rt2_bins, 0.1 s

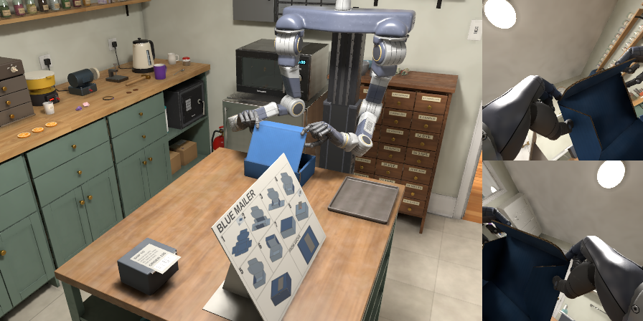R 435 -193 1059, 72 64 -26, 13 24 96, 9, tips 16 30 123, 16 64 124, 6 43 68, -9 40 61, -21 39 55. L 438 9 1060, 71 -66 -26, -12 25 -96, 19, tips 14 -23 124, 16 -70 125, 7 -43 68, -10 -40 60, -21 -40 55. Base. Camera 1801 470 1685, -79 -42 -45, -47 88 -2

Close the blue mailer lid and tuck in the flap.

0 124 128 123 128 116 132 236 128 126 129 128 130 129 128 128 127 128 128 128 128 128 128 123 129 123 128 117 124 213 128 129 128 127 127 128 128 128 128 128 128 128 128 127 128 128 128 128
